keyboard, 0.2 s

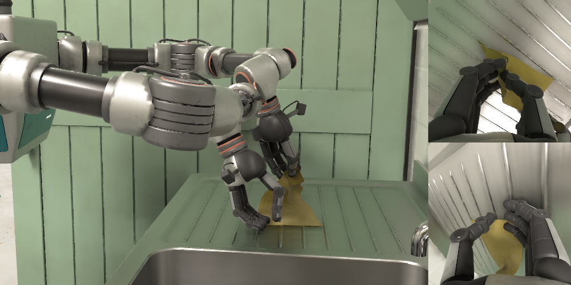R 112 357 1127, 45 88 -16, -83 48 27, 14, tips 0 -17 145, 23 15 146, 0 15 147, -23 13 146. L 173 294 1288, 35 92 14, 41 -2 -91, 0, tips 0 9 145, 23 0 144, 0 -9 148, -23 -1 146. Base. Camera 380, 0 18 98, 100 -1 0

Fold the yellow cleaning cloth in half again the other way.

L> d6 f2 s17 i1 e16 j3
